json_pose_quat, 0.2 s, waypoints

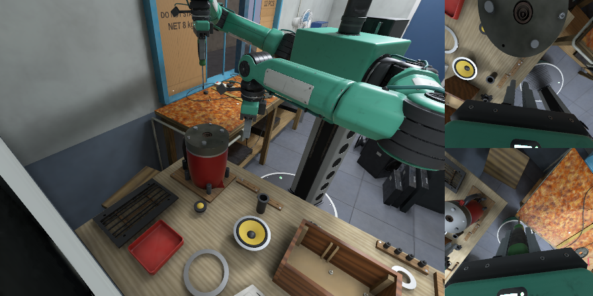R 498 -296 402, 0 0 -100, -26 -97 0, 29. L 495 65 242, 0 0 -100, -64 -77 0, 15. Base. Camera 837 516 602, -39 -69 -61, -88 46 4
{"right": {"position": [0.498, -0.296, 0.402], "rotation": [0.002, 0.992, -0.129, -0.001], "gripper": 0.029}, "left": {"position": [0.495, 0.065, 0.242], "rotation": [0.001, 0.940, -0.340, 0.002], "gripper": 0.015}, "base": [0.000, 0.000, 0.000]}

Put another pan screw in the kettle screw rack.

{"right": {"position": [0.499, -0.296, 0.402], "rotation": [0.003, 0.992, -0.125, 0.000], "gripper": 0.000}, "left": {"position": [0.529, 0.050, 0.263], "rotation": [0.000, 0.942, -0.336, 0.000]}, "base": [0.000, 0.000, -0.001]}
